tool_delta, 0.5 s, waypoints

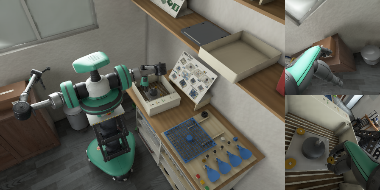R 30 1439 1364, -1 100 0, 1 0 -100, 19, tips 14 28 124, 23 63 125, 6 62 126, -10 43 56, -22 42 51. L -849 1175 1172, 0 100 0, 78 0 -63, 96, tips 15 12 123, 21 -106 124, 4 -106 125, -13 -107 122, -28 -104 102. Base. Camera 2271, 0 74 67, 100 1 0

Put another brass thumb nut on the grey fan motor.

R498488497500500500485t499512497i499493498m501494497r500500500l500500500
